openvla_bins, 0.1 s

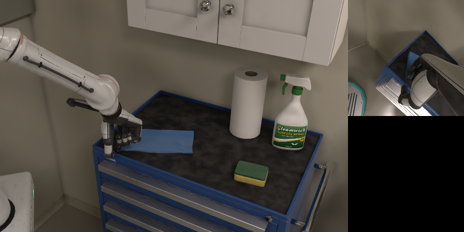R -194 126 1354, -6 93 35, 33 -32 89, 16, tips 24 40 155, 24 92 156, 9 62 105, -14 57 94, -30 56 85. Camera 1791, 0 -85 -53

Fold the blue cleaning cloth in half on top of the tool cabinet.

128 124 126 128 128 128 48 127 124 130 127 133 130 128 128 128 128 128 128 128 128 128
